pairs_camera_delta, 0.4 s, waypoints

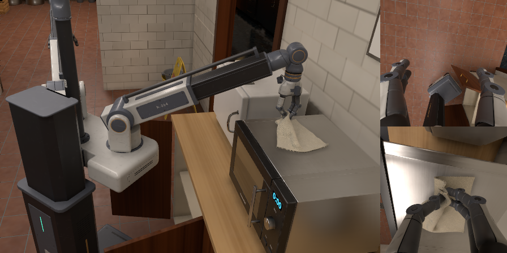R 366 -44 1395, -2 87 50, 91 -19 36, 0, tips 0 -4 145, 12 11 146, -12 11 146. L -717 -464 2069, -9 74 66, 96 -11 26, 126, tips 0 74 145, 12 -73 147, -12 -73 146. Camera 1896, 4 -86 -50

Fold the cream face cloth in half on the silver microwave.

R: position x=+18 y=+15 z=+19 rotation rx=+0.0 ry=+0.0 rz=-0.1 thumb thumb_x=+0 thumb_y=+31 thumb_z=-22 index index_x=+0 index_y=-24 index_z=-12 middle middle_x=+0 middle_y=-25 middle_z=-13 | L: position x=+0 y=+0 z=+0
